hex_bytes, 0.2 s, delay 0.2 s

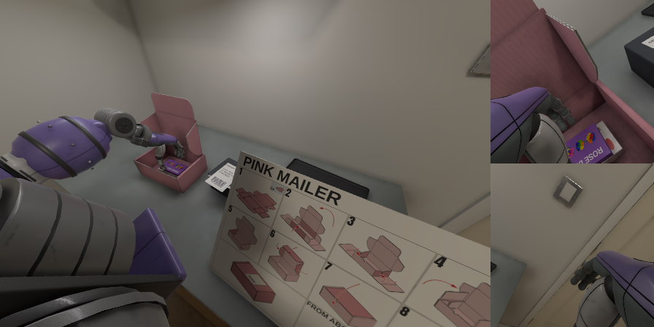R 444 132 49, 12 99 13, 68 -17 71, 80, tips 15 -1 124, 21 94 125, 4 95 125, -12 95 122. L -272 388 475, -1 100 -1, -49 -1 -87, 65, tips 15 -7 125, 21 -87 125, 4 -87 126, -13 -88 122. Base. Head 49 40. Camera 1238, 0 65 76, 100 0 0

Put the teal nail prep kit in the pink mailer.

8008008008008008002A78008008008008008008008008008008008008FF9307906D58057F5520800800800800800800800800800800800800800800800800800
